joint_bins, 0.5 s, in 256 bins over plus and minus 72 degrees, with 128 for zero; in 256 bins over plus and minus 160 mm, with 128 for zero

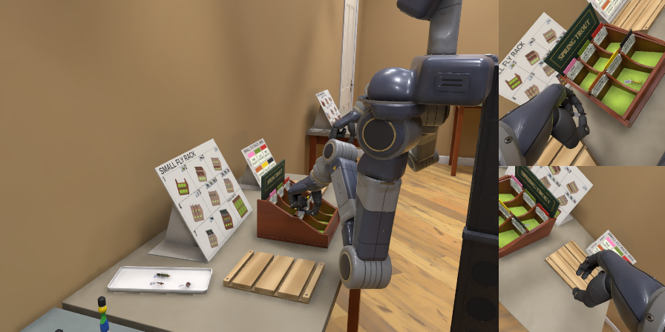R joints 77 54 -33 83 66 -103 -45, 416 -498 216, 0 0 -100, 91 42 0, 24, tips 15 27 124, 24 66 125, 7 66 125, -10 40 66, -21 39 59. L joints -8 8 -43 121 -17 -96 31, 349 -10 113, 1 0 -100, -97 25 -1, 0, tips 18 -36 106, 19 -54 108, 7 -45 66, -10 -41 59, -21 -41 53. Torso joints 652. Base. Camera -114 1057 576, 50 -82 -26, -85 -52 0

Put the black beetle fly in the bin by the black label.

128 128 128 128 128 128 128 63 128 128 128 128 128 128 128 128 128 128 128 128 128 128 128 92 172 128 91 140 113 168 0 128 128 128 128 128 128 128 128 128 128 128 128 128 128 128 128 128 128 128
